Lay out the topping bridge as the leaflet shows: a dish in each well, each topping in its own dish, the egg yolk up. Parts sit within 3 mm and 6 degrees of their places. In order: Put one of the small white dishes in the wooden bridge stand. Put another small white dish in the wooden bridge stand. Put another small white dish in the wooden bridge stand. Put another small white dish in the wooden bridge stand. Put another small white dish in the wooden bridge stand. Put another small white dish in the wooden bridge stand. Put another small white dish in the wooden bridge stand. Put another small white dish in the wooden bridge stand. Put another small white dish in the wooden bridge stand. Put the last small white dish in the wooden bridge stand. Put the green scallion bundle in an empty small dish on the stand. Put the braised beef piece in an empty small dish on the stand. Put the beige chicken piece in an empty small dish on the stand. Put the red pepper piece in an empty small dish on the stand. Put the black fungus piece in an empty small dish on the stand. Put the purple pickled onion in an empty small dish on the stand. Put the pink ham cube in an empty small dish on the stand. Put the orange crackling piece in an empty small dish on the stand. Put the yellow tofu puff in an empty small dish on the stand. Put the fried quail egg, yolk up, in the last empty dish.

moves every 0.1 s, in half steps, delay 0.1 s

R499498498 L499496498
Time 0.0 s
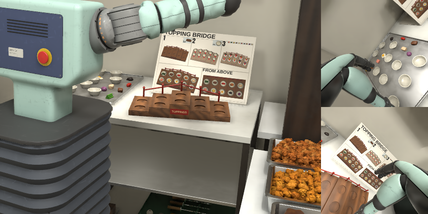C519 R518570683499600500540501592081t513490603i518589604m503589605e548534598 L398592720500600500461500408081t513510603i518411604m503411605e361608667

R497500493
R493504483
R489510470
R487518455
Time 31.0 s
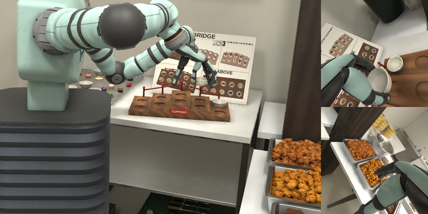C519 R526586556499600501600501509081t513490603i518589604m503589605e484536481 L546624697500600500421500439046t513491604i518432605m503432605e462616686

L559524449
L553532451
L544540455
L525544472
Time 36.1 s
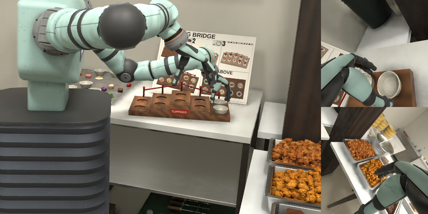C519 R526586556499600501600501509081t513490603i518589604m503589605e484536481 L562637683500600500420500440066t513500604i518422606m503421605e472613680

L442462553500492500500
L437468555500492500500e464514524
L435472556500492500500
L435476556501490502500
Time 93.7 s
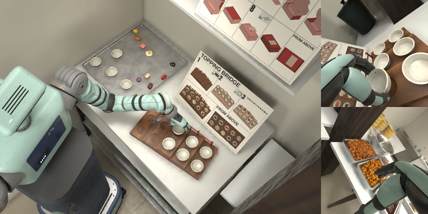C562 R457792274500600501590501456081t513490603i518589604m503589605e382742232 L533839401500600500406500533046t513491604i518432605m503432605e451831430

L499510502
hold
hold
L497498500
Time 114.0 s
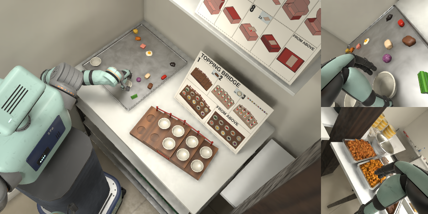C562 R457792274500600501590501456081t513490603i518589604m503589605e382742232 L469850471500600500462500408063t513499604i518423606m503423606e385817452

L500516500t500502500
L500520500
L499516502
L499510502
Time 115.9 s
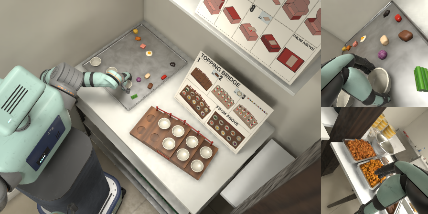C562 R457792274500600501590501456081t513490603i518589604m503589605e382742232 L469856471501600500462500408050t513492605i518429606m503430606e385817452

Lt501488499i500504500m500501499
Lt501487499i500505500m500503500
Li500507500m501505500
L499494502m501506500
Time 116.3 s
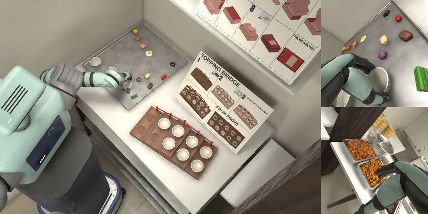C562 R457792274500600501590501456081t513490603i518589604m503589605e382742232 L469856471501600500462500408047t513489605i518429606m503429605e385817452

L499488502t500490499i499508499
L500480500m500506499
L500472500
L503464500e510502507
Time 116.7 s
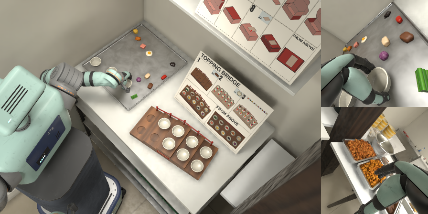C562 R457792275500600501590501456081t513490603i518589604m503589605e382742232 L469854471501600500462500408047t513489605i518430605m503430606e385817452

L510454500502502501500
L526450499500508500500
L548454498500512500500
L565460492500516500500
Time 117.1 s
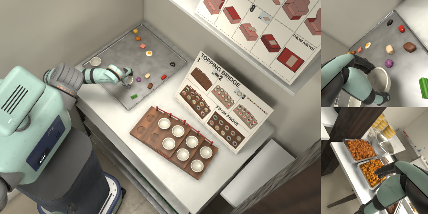C562 R457792274500600501590501456081t513490603i518589604m503589605e382742232 L472845471500600500459500409046t513489605i518430605m503430605e389818454

L572466482500518500500e581516521
L572472475500518500500
L572476468500518500500
L569480458500520500500
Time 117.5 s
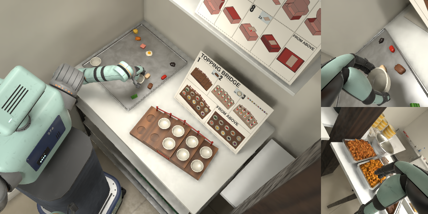C562 R457792275500600501590501456081t513490603i518589604m503589605e382742232 L487837467500600500448500415046t513489605i518430605m503430605e407822458

L564484452501520498500e569506500
L557488448501520498500i500505500
L552490441498520499500
L547494435498520499500
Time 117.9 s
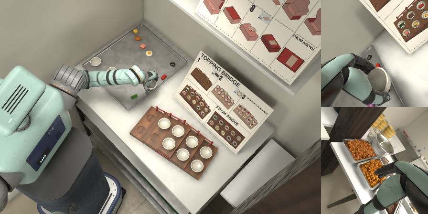C562 R457792274500600501590501456081t513490603i518589604m503589605e382742232 L502834457500600501435500424046t513489605i518430605m503430605e423825457

L540496430498520499500e549504486
L534496428500520500500
L526498425500520500500
L519498422498520499500
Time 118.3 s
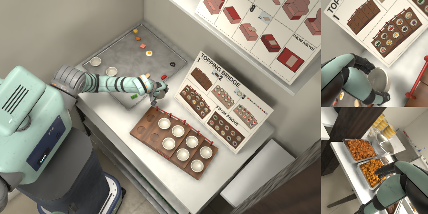C562 R457792274500600501590501456081t513490603i518589604m503589605e382742232 L512834441500600501424500435046t513489605i518430605m503430605e435826453

L512496422498520499500
L503494421498520499500e523508472
L495496418498520499500
L488498420498520499500
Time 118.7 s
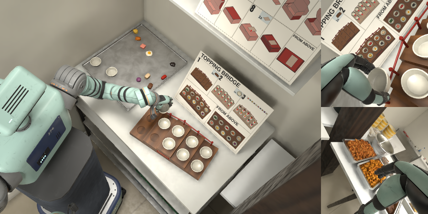C562 R457792274500600501590501456081t513490603i518589604m503589605e382742232 L515834424500600500415500447046t513489605i518430605m503430605e441829445

L482500423497520500500e507510470
L472502426499520502500
L464508430500520500500
L466518444498518499500e492502501
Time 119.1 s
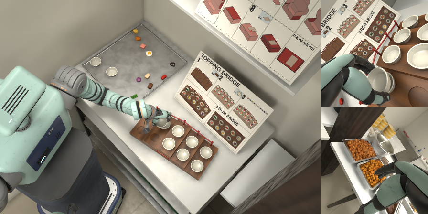C562 R457792274500600501590501456081t513490603i518589604m503589605e382742232 L511835406500600500408500461046t513489605i518430605m503430605e443831438

L475532463499512502500
L486538482499506502500
L495536497
L498528503
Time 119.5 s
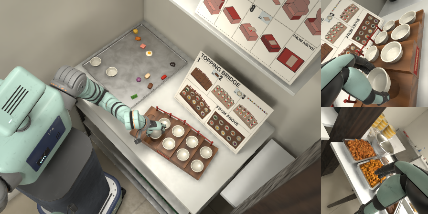C562 R457792274500600501590501456081t513490603i518589604m503589605e382742232 L506841396500600501405500470046t513489605i518430605m503430605e441831440

L498518503e500490520
L499508502
L499502502
hold
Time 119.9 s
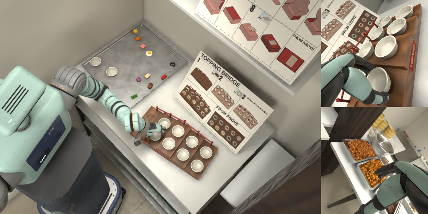C562 R457792274500600501590501456081t513490603i518589604m503589605e382742232 L506846396500600500405500470046t513489605i518430605m503430605e440829444

hold
L497498500
L496500499
L498502499
L498502499t499489499m501504500
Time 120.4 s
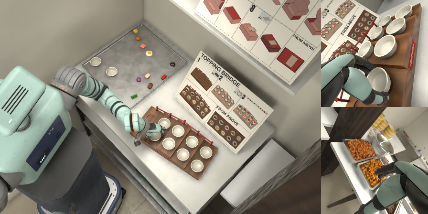C562 R457792274500600501590501456081t513490603i518589604m503589605e382742232 L506847396500600500405500470046t513489605i518430605m503430605e440829444

L497504500
L499506502
L499506502
L499504502
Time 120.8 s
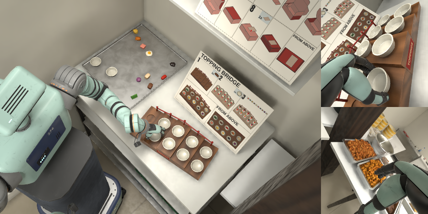C562 R457792274500600501590501456081t513490603i518589604m503589605e382742232 L506848396500600500405500470046t512489605i518430605m504430606e440829445

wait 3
Lt501495500i500503500m500503500
Lt500501500i500500501m500500501
Li500499500m500499500
Lt500501500i500498500m500498500
Lt500502500i500497500m500497500
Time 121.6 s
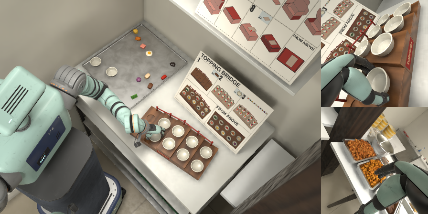C562 R457792274500600501590501456081t513490603i518589604m503589605e382742232 L506849396500600500405500470049t512490605i518429606m504428606e440829445

Lt500503500i500497500m500496500
Lt500507500i500495500m500493500
Li500497500m500493499
Lt501504500i499498500m500494499
Lm500498499
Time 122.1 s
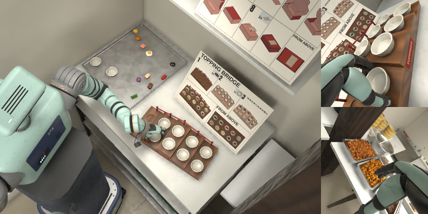C562 R457792274500600501590501456081t513490603i518589604m503589605e382742232 L506849396500600500405500470061t512496605i518424606m504422606e440829445

Lm500502500
Lm500503500
Lm500503500
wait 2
Le491508489
Le471520465
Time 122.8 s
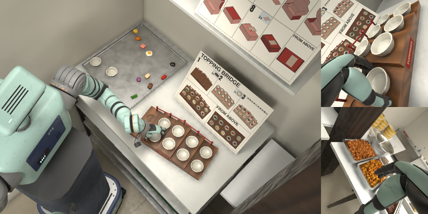C562 R457792274500600501590501456081t513490603i518589604m503589605e382742232 L506849396500600500405500470061t513497605i517424606m504424605e440829445

Le457526447
Le457524440
Le460520439
Le473512459
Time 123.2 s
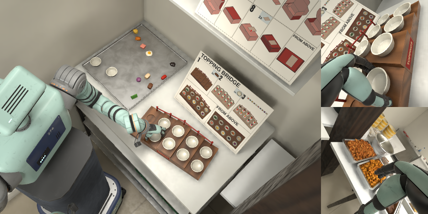C562 R457792274500600501590501456081t513490603i518589604m503589605e382742232 L506849396500600500405500470061t513497605i517424606m504424605e432834435

hold
hold
L499492502
L499484502e511500505
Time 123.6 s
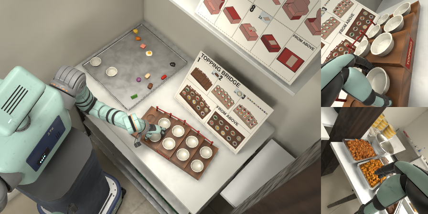C562 R457792274500600501590501456081t513490603i518589604m503589605e382742232 L506849396500600500405500470061t513497605i517424606m504424605e428835430

L499476502e519498508
L500468503
L501458508500498500500e520500490
L504454518500496500500e525498496
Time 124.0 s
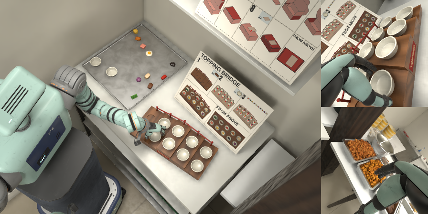C562 R457792274500600501590501456081t513490603i518589604m503589605e382742232 L506845396500600500405500470061t513497605i517424606m504424605e431835429

L513462544500492500500
L519472570500486500500e513496512
L518482584500484500500
L514488587500484500500
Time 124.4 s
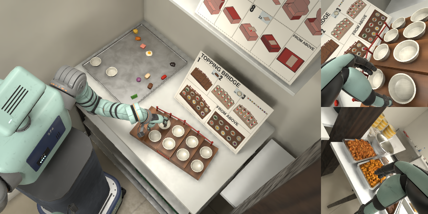C562 R457792274500600501590501456081t513490603i518589604m503589605e382742232 L509837405500600499407500464061t513497605i517424606m504424605e435835430

L509492587501484498500e493490537
L503496588503484500500
L496498588502484501500e484488543
L491496587500484500500
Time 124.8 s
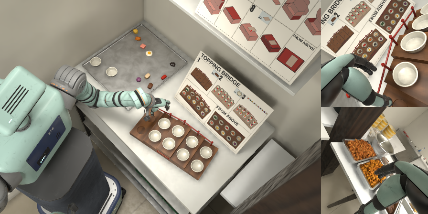C562 R457792274500600501590501456081t513490603i518589604m503589605e382742232 L511835425500600500412500453061t513497605i517424606m504424605e434833438

L487496587501484498500
L481496585501484498500
L475498583500484500500
L471498582502484501500e462484536
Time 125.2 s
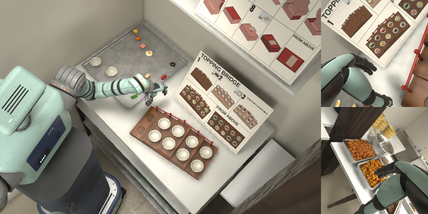C562 R457792274500600501590501456081t513490603i518589604m503589605e382742232 L508835444500600499418500442061t513497605i517424606m504424605e428830446

L466498582503484500500
L460498580501484498500
L455498576500484500500
L453498572502484501500
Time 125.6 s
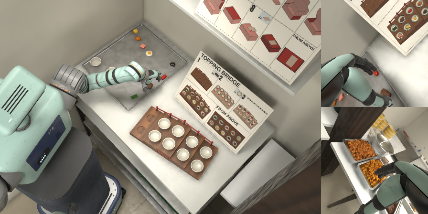C562 R457792274500600501590501456081t513490603i518589604m503589605e382742232 L501835463500600499426500433061t513497605i517424606m504424605e419827453

L448498569503484500500
L442498567500484500500
L437498563500484500500
L435500559502486501500
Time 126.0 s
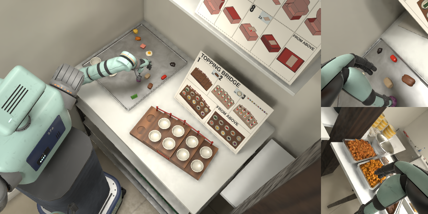C562 R457792275500600501590501456081t513490603i518589604m503589605e382742232 L490835478500600499435500424061t513497605i517424606m504424605e407823456

L433502555502486501500
L433504553500484500500
L429504548500484500500
L425506542500486500500
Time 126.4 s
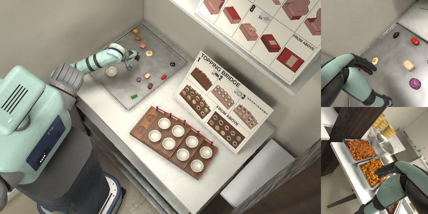C562 R457792275500600501590501456081t513490603i518589604m503589605e382742232 L475836491500600499444499417061t513497605i517424606m504424605e395819456

L423508538500486500500
L420508536502484501500
L421510532502484501500
L421512525500486500500
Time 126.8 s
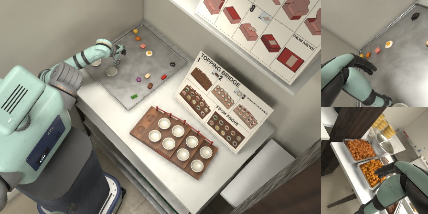C562 R457792275500600501590501456081t513490603i518589604m503589605e382742232 L458838500500600499454499411061t513497605i517424606m504424605e382815450

L419514521500486500500
L417516517502484501500
L417520512502484501500e449472461
L424524507500486500500e443452474
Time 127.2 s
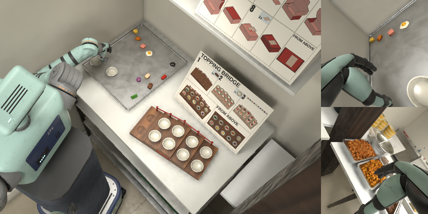C562 R457792275500600501590501456081t513490603i518589604m503589605e382742232 L439842505500600500465500406061t513497605i517424606m504424605e371812441

L446526503500490500500e456456486
L470526501e475470494
L487522501e487484501
L497514500e495490504
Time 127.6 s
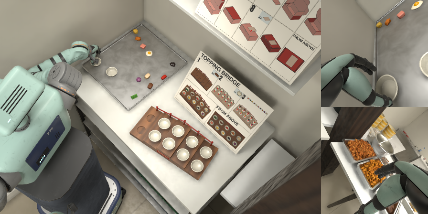C562 R456792274500600501590501456081t513490603i518589604m503589605e382742232 L427848506500600500471500404061t513497605i517424606m504424605e362803437

L503506500
hold
hold
L500498500
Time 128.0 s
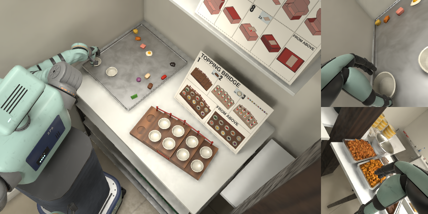C562 R457792275500600501590501456081t513490603i518589604m503589605e382742232 L426850506500600500471500404061t513497605i517424606m504424605e361802438

Lt500504500i500497500m500497500
L500504500e497494505
L500510500
L500514500e498494506
L500518500
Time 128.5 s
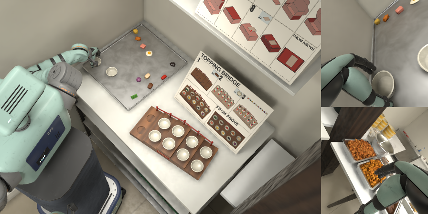C562 R457792275500600501590501456081t513490603i518589604m503589605e382742232 L426852506500600500471500404067t513501605i517421606m504421605e361802438

L500516500e502500504
L500512500
hold
hold
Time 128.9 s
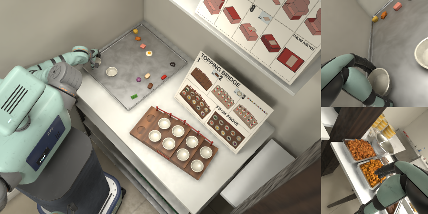C562 R457792275500600501590501456081t513490603i518589604m503589605e382742232 L426856506500600500471500404068t513501605i517421606m504421605e361801439

hold
hold
hold
L503500500
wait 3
Lt500496500i500503500m500505500
hold
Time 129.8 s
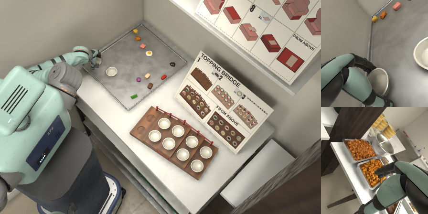C562 R457792275500600501590501456081t513490603i518589604m503589605e382742232 L427856505500600500471500404068t513501605i517421606m504421605e361802439

Lt500496500i500503500m500505500
Lt500496500i500503500m500505500
Lt500496500i500503500m500505500
Lt500496500i500503500m500505500
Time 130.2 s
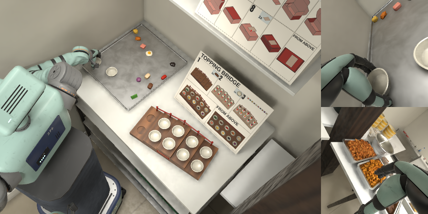C562 R457792275500600501590501456081t513490603i518589604m503589605e382742232 L427856505500600500471500404059t513497605i517425606m504427605e361802439

Lt500496500i500503500m500505500
Lt500496500i500503500m500505500
Lt500501500i500503500m499500500
Li500504500m500499500
hold
Li500504500
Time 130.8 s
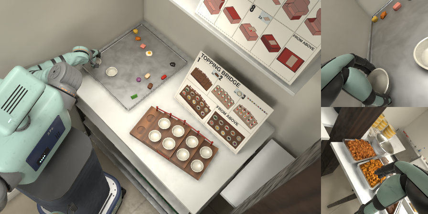C562 R457792275500600501590501456081t513490603i518589604m503589605e382742232 L427856505500600500471500404051t513495605i517431606m503430605e361802439

Li500505500
Lt500499500i500501500m500501500
Lt500493500i500502500m500502500
Lt500488499i500504499m500504499e507512490
L500496500t501488499i500506499e518536471
Lt501489499i500509498m500505499e531552461
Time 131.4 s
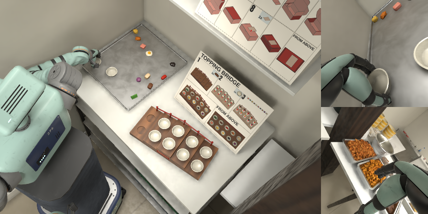C562 R457792275500600501590501456081t513490603i518589604m503589605e382742232 L427856505500600500471500404048t513493605i517432606m504431605e362803438

Lm500506500e538558458
L500498500500498500500i500509499e533544467
L500500500t500489499
hold
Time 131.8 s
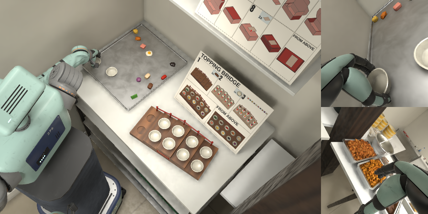C562 R457792274500600501590501456081t513490603i518589604m503589605e382742232 L427856505500600499472500404047t513492604i518434605m504433605e369813430

hold
hold
L500496500
L502490501
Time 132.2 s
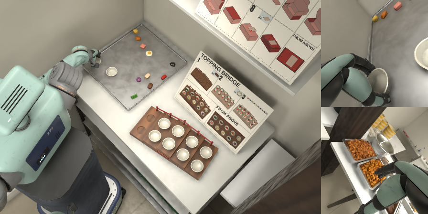C562 R457792275500600501590501456081t513490603i518589604m503589605e382742232 L426856506500600500472500404046t513492604i518434605m504433606e369814429

L502484501e489488512
L500476500e479474519
L503466500e474464526
L516458502500502500500
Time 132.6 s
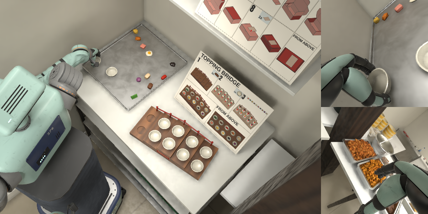C562 R457792274500600501590501456081t513490603i518589604m503589605e382742232 L427853506500600500472500404046t513492604i518434605m504433606e367811432

L532454503
L555456502498504499500
L572464500500506500500
L578472497500506500500
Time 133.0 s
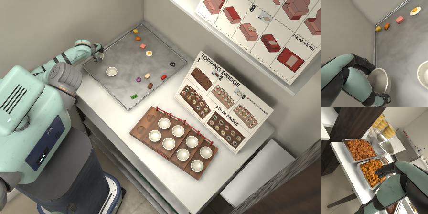C562 R456792274500600501590501456081t513490603i518589604m503589605e382742232 L434844506501600500470500404046t513492604i518434605m504433606e367808440

L580476491500504500500
L579480485500506500500
L578482480500506500500
L579484473500506500500
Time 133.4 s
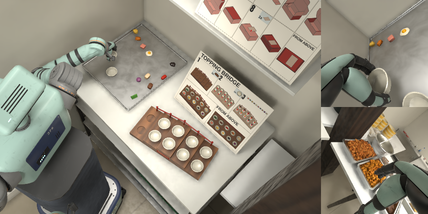C562 R457792275500600501590501456081t513490603i518589604m503589605e382742232 L451839504500600500466500406046t513492604i518434605m504433606e378811451

L579488465500506500500t501488500m500504499
L574490462500506500500
L572490458500506500500
L568492453498506499500
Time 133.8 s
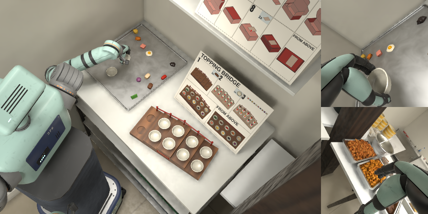C562 R457792275500600501590501456081t513490603i518589604m503589605e382742232 L469836497500600500462500407046t513492604i518434605m503433606e392817457

L564496448498506499500
L560498444
L558498440500504500500
L554496435500506500500
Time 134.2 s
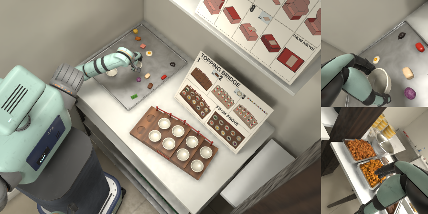C562 R457792275500600501590501456081t513490603i518589604m503589605e382742232 L484836486500600500459500409046t513492605i518434605m503433606e406823456

L549496432500506500500
L541498429500506500500e549522469
L536498425498506499500
L530498423498506499500
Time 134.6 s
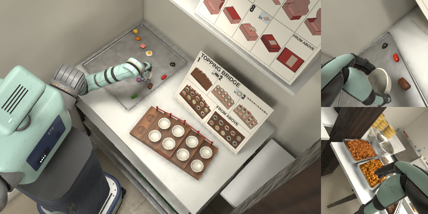C562 R457792274500600501590501456081t513490603i518589604m503589605e382742232 L495836470500600500455500411046t513492605i518434605m503433606e419828450

L526498423500506500500
L520496421500506500500
L512494418498506499500e526516447
L505496417498506499500
